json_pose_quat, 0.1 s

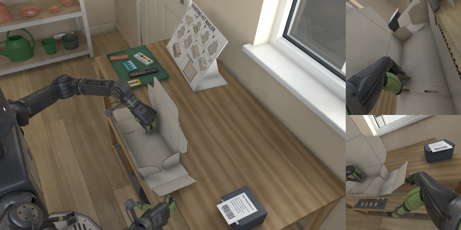R 434 -239 844, 16 80 -58, 98 -19 2, 96, tips 15 -10 124, 21 102 125, 4 103 126, -12 104 122, -28 102 103. L 562 90 822, 23 0 -97, -40 91 -10, 0, tips 14 -35 122, 21 -47 125, 3 -46 124, -12 -46 121, -23 -47 109. Base. Camera 215 -768 1843, 34 62 -71, 89 -46 2
{"right": {"position": [0.434, -0.239, 0.844], "rotation": [0.285, -0.684, -0.569, -0.357], "gripper": 0.096, "thumb": [0.015, -0.010, 0.124], "index": [0.021, 0.102, 0.125], "middle": [0.004, 0.103, 0.126], "ring": [-0.012, 0.104, 0.122], "little": [-0.028, 0.102, 0.103]}, "left": {"position": [0.562, 0.090, 0.822], "rotation": [0.115, -0.211, 0.970, -0.024], "gripper": 0.000, "thumb": [0.014, -0.035, 0.122], "index": [0.021, -0.047, 0.125], "middle": [0.003, -0.046, 0.124], "ring": [-0.012, -0.046, 0.121], "little": [-0.023, -0.047, 0.109]}, "base": [0.000, 0.000, 0.000]}

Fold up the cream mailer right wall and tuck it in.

{"right": {"position": [0.447, -0.233, 0.854], "rotation": [0.275, -0.689, -0.570, -0.352], "index": [0.021, 0.104, 0.125], "little": [-0.029, 0.102, 0.104]}, "left": {"position": [0.561, 0.091, 0.813], "rotation": [0.102, -0.213, 0.972, -0.020], "thumb": [0.019, -0.065, 0.108], "index": [0.019, -0.028, 0.114], "middle": [0.005, -0.037, 0.119], "ring": [-0.011, -0.043, 0.120], "little": [-0.027, -0.048, 0.109]}}
